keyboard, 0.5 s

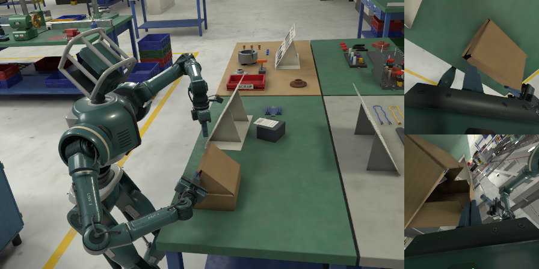R -90 836 1268, 21 0 98, -82 -55 17, 2. L -47 750 1454, 5 100 -1, 20 -2 -98, 0. Base. Camera 986, -4 46 89, 100 8 0

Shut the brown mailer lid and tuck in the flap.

R> a7 f20 k3 l11 x2 L> a8 f23 s41 i1 e16 j2
